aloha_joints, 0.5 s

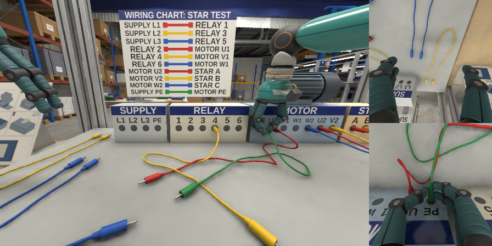R joints 88 59 -63 81 83 -86 -51, 591 -251 61, 11 0 -99, -3 100 0, 5, tips 0 -11 144, 12 11 146, -12 12 146. L joints 77 91 -44 123 95 -90 -36, 428 309 160, 20 0 -98, -1 100 -1, 126, tips 0 75 145, 12 -74 147, -12 -74 147. Torso joints 452. Base. Head 0 15. Camera 198 0 184, 97 0 -25, 0 -100 0
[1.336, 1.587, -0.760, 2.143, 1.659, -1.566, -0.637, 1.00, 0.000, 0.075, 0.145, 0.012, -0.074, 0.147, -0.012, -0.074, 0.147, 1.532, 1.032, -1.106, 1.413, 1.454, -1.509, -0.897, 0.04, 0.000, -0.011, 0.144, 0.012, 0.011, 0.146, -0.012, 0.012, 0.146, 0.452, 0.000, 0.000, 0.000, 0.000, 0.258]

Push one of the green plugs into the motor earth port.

[1.336, 1.582, -0.762, 2.137, 1.656, -1.568, -0.639, 1.00, 0.000, 0.075, 0.145, 0.012, -0.074, 0.147, -0.012, -0.074, 0.147, 1.542, 1.003, -1.108, 1.353, 1.446, -1.505, -0.927, 0.00, 0.000, 0.013, 0.131, 0.012, -0.009, 0.137, -0.012, -0.007, 0.137, 0.452, 0.000, 0.000, 0.000, 0.001, 0.258]
